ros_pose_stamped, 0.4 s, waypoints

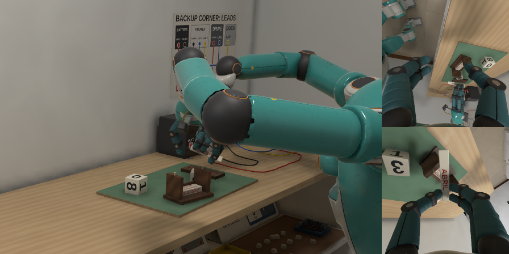R 510 -191 147, 23 42 -88, -39 87 31, 10, tips 0 -14 145, 12 14 146, -12 14 146. L 467 51 193, -5 -38 -92, 98 -20 2, 66, tips 0 47 146, 12 -36 147, -12 -36 147. Camera 208 1465 564, 19 -96 -21, -98 -20 5
right_pose: {position: {x: 0.5101, y: -0.1905, z: 0.1475}, orientation: {x: -0.173, y: 0.953, z: 0.192, w: 0.156}}
right_gripper: {position: 0.0102}
right_thumb: {thumb_x: 0.0000, thumb_y: -0.0136, thumb_z: 0.1446}
right_index: {index_x: 0.0115, index_y: 0.0138, index_z: 0.1458}
right_middle: {middle_x: -0.0115, middle_y: 0.0135, middle_z: 0.1460}
left_pose: {position: {x: 0.4669, y: 0.0508, z: 0.1928}, orientation: {x: 0.760, y: 0.620, z: -0.144, w: 0.133}}
left_gripper: {position: 0.0658}
left_thumb: {thumb_x: 0.0000, thumb_y: 0.0468, thumb_z: 0.1461}
left_index: {index_x: 0.0115, index_y: -0.0361, index_z: 0.1470}
left_middle: {middle_x: -0.0115, middle_y: -0.0361, middle_z: 0.1470}

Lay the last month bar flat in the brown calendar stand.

right_pose: {position: {x: 0.5426, y: -0.1480, z: 0.1769}, orientation: {x: 0.045, y: 0.933, z: 0.323, w: 0.155}}
right_gripper: {position: 0.0000}
right_thumb: {thumb_x: 0.0000, thumb_y: -0.0031, thumb_z: 0.1400}
right_index: {index_x: 0.0115, index_y: 0.0051, index_z: 0.1422}
right_middle: {middle_x: -0.0115, middle_y: 0.0049, middle_z: 0.1423}
left_pose: {position: {x: 0.4864, y: 0.0071, z: 0.2064}, orientation: {x: 0.546, y: 0.791, z: -0.244, w: 0.127}}
left_gripper: {position: 0.0391}
left_thumb: {thumb_x: 0.0000, thumb_y: 0.0302, thumb_z: 0.1461}
left_index: {index_x: 0.0115, index_y: -0.0239, index_z: 0.1470}
left_middle: {middle_x: -0.0115, middle_y: -0.0239, middle_z: 0.1470}
